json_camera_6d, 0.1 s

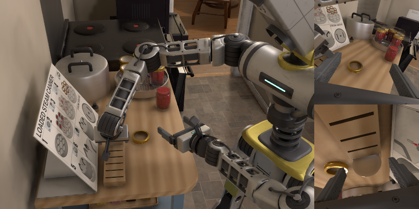R -158 130 1225, -6 33 94, -100 5 -8, 83. L 55 69 1123, -55 -34 77, 83 -32 45, 94. Base. Camera 891, 1 -81 -59
{"right": {"position": [-0.158, 0.130, 1.225], "rotation": [0.075, 0.942, -0.327, -0.996, 0.051, -0.079], "gripper": 0.083}, "left": {"position": [0.055, 0.069, 1.123], "rotation": [-0.090, -0.885, -0.457, 0.833, -0.318, 0.453], "gripper": 0.094}, "base": [0.000, 0.000, 0.000]}

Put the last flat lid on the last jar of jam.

{"right": {"position": [-0.160, 0.136, 1.244], "rotation": [0.075, 0.942, -0.328, -0.995, 0.052, -0.080], "gripper": 0.083}, "left": {"position": [0.055, 0.069, 1.123], "rotation": [-0.090, -0.885, -0.457, 0.833, -0.318, 0.453], "gripper": 0.094}, "base": [0.000, 0.000, 0.000]}
